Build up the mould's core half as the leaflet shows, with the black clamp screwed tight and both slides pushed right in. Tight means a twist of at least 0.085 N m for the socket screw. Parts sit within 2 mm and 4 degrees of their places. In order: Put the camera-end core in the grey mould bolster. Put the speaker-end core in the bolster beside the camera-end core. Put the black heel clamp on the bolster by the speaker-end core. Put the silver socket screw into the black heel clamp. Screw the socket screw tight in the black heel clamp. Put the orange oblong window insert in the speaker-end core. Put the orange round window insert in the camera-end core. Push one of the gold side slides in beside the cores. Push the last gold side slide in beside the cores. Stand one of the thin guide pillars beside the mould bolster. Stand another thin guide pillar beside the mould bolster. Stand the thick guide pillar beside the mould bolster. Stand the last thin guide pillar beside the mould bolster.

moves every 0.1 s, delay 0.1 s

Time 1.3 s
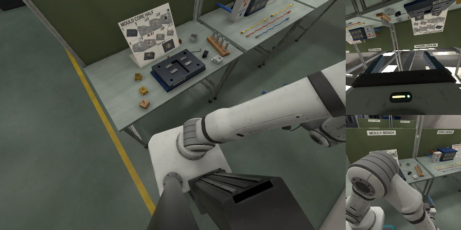C565 R611602335464513592407494464110e575521282 E481565

hold
B505500505
B516500518
B528501535
R498500504 B536501548
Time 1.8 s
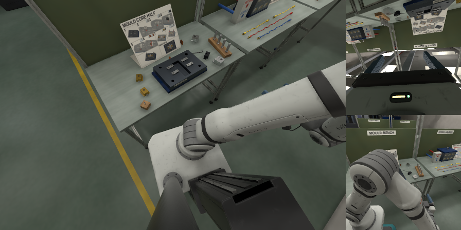C565 R611602335464513592407494464110e575521281 E481565

R499500502 B537500553
B530500552
B516499542
hold
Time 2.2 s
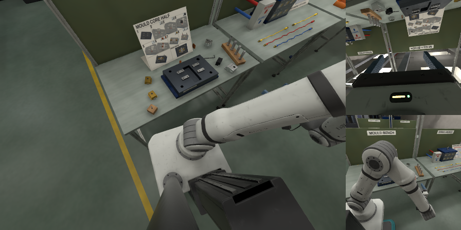C565 R611602335464513592407494464110e575521280 E481565

hold
hold
R499500502
hold
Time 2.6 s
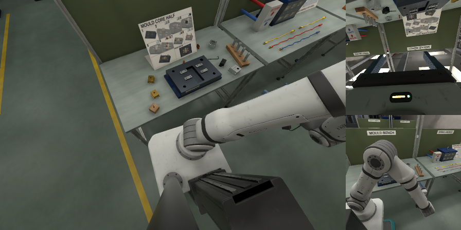C565 R611602335464513592407494464110e575521282 E481565

hold
hold
hold
hold
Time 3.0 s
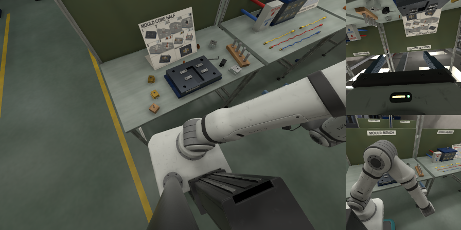C565 R611602335464513592407494464110e575521282 E481565

hold
B500500500 E498496
E487477
E473451
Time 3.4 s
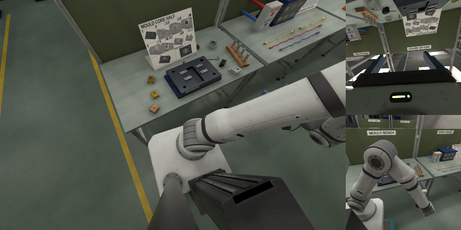C564 R611602335463513592407494464110e574521282 E481565

E462431
E462431
E474453
hold
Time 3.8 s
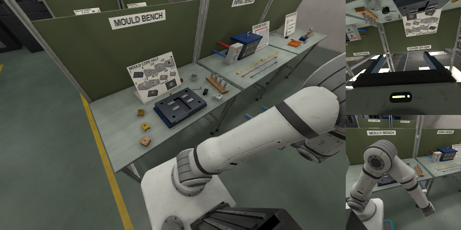C550 R596605346451513586413494451110e567525288 E473550

hold
hold
hold
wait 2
R500503504496500494469
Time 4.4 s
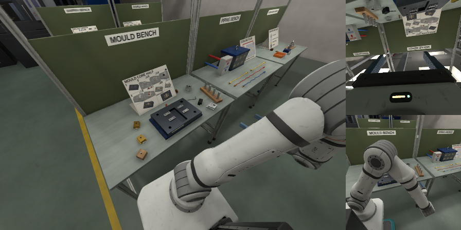C547 R592606348448513584415494448110e566526289 E471547

R500506508491501487500
R499508512487501481500
R500510513485501478500
R501511514484500476500
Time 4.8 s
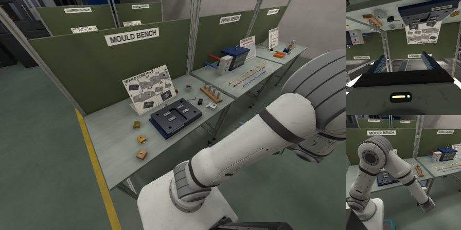C547 R592609351452530583414503449096e559522290 E471547

R501511515484499476500
R501510515484498475500
R501510516484498475500
R501510517485497475500
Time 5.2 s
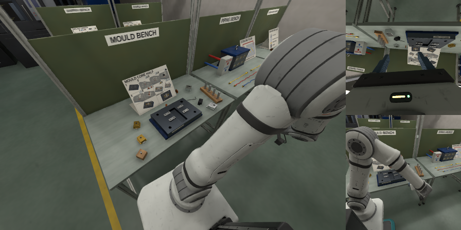C547 R593613357468562571419521445079e545517291 E471547

R501510518485495476500
R501511519485494476500
R501511521485493476500
R501511525486491476500
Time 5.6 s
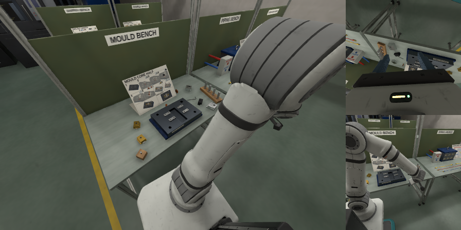C547 R593618364491584554434535434079e535515293 E471547

R501511529487488477500
R500512533488485479500
R498514537489483480500
R497515543492479482500
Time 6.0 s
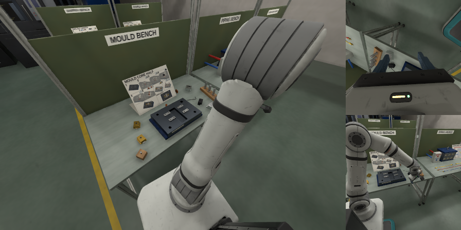C547 R593623377513592537459539417079e533516300 E471547

R496517547494476485500
R495518550495475489500
R494519551497474493500
R493520551498473496500
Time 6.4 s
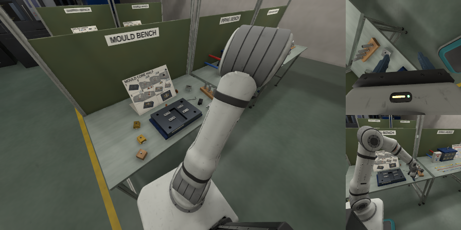C547 R592629396522591534498536407079e537520314 E471547

R493520550497472498500
R492521549495472500500
R492523548493472501500
R493524545489474501500
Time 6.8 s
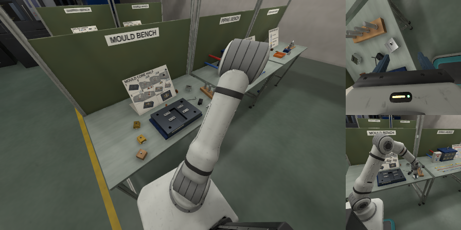C547 R588638418512593536536529412079e544530331 E471547

R493524541486476500500
R494524536483478500500
R495525530481480500500
R497524521484485500500
